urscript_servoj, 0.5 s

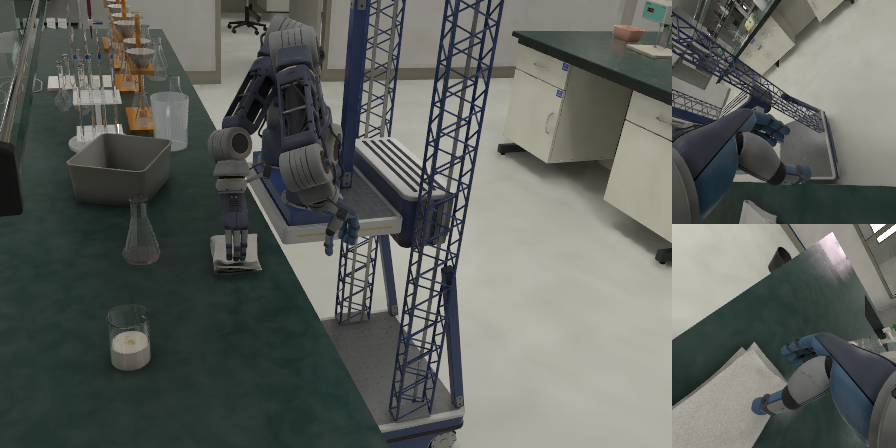R joints -76 41 -23 92 47 34 -59, 451 388 918, -2 -20 -98, 10 98 -20, 70, tips 13 -2 104, 17 81 106, 4 81 105, -11 81 102. L joints 55 35 -22 87 -12 87 140, 289 581 1002, 0 0 -100, 85 53 0, 50, tips 13 -8 104, 18 -70 106, 3 -71 105, -11 -71 102. Torso joints 505. Camera 725 1671 1641, -32 -83 -45, -94 33 7
servoj([-1.3293, 0.7084, -0.3997, 1.6054, 0.8266, 0.5889, -1.0328]) # right
rq_move(33) # right
set_thumb([0.013, -0.002, 0.104]) # right
set_index([0.017, 0.081, 0.106]) # right
set_middle([0.004, 0.081, 0.105]) # right
set_ring([-0.011, 0.081, 0.102]) # right
servoj([0.9591, 0.6133, -0.3760, 1.5260, -0.2176, 1.5187, 2.4406]) # left
rq_move(96) # left
set_thumb([0.013, -0.008, 0.104]) # left
set_index([0.018, -0.070, 0.106]) # left
set_middle([0.003, -0.071, 0.105]) # left
set_ring([-0.011, -0.071, 0.102]) # left
set_torso([0.505])

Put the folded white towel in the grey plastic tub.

servoj([-1.3419, 0.7116, -0.4141, 1.5988, 0.8126, 0.5974, -1.0090]) # right
rq_move(64) # right
set_thumb([0.013, 0.003, 0.104]) # right
set_index([0.017, 0.076, 0.106]) # right
set_middle([0.004, 0.076, 0.105]) # right
set_ring([-0.011, 0.076, 0.102]) # right
set_index([0.018, -0.070, 0.105]) # left
